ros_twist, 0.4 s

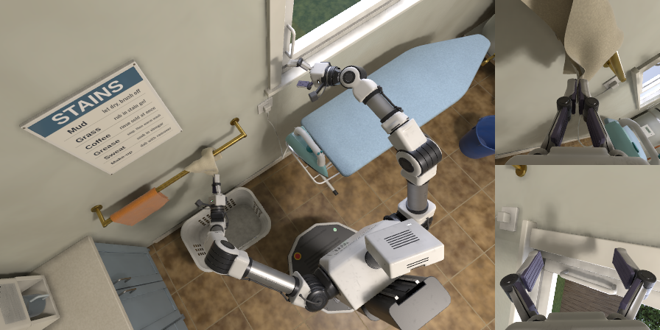R 733 -125 1353, 78 46 -42, 36 21 91, 96. L 693 314 969, 86 -50 9, -38 -53 76, 2. Camera 257 305 2252, 30 -11 -95, -55 -83 -8

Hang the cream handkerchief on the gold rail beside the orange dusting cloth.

right_twist: {linear: {x: 0.000, y: 0.000, z: 0.000}, angular: {x: 0.00, y: 0.00, z: 0.00}}
right_gripper: {position: 0.096}
left_twist: {linear: {x: 0.001, y: -0.001, z: -0.001}, angular: {x: 0.00, y: 0.00, z: 0.00}}
left_gripper: {position: 0.040}
